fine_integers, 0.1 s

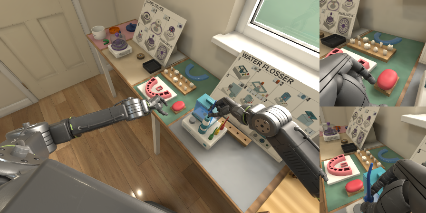R 508 -26 199, -13 62 -77, 98 20 0, 4, tips 13 27 105, 13 50 105, 5 37 55, -8 35 49, -18 35 45. L 520 156 110, 23 -60 -77, -93 -36 0, 24, tips 13 -14 104, 13 -64 105, 5 -37 62, -8 -34 56, -18 -33 50. Base. Camera 122 28 684, 56 22 -80, 37 -93 0
50819,-2605,19861,-16092,-19712,-5784,379,1277,2723,10471,1309,5003,10538,543,3721,5490,-838,3524,4900,-1773,3457,4463,52040,15608,11003,21807,-14892,7899,2403,1303,-1392,10428,1251,-6427,10535,544,-3683,6194,-811,-3374,5550,-1751,-3314,4968,0,0,0

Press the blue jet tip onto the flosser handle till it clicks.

50771,-2714,19839,-16086,-19720,-5777,0,1304,3346,10320,1366,4406,10352,540,3727,5552,-847,3521,4913,-1730,3465,4535,52049,15608,11001,21805,-14892,7903,2410,1318,-1420,10427,1253,-6428,10533,545,-3696,6117,-813,-3378,5519,-1732,-3315,4981,-4,12,3
